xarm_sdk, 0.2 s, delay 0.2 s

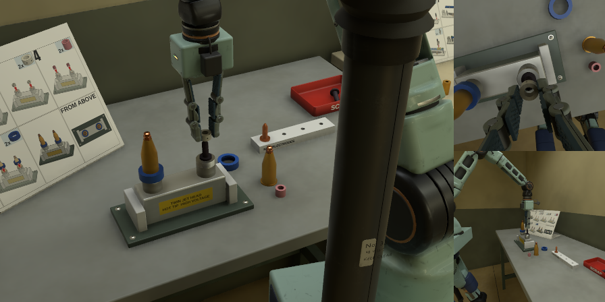R 490 179 179, 0 0 -100, 22 -98 0, 23. Base. Camera -476 335 775, 82 -17 -55, -21 -98 -2
arm.set_servo_cartesian([490.3, 179.2, 178.7, -179.7, 0.1, 12.6])
arm.set_gripper_position(140)
base.move(0.0, 0.0, 0.0)

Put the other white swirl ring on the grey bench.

arm.set_servo_cartesian([526.8, 123.3, 188.9, -179.7, 0.3, 12.6])
arm.set_gripper_position(84)
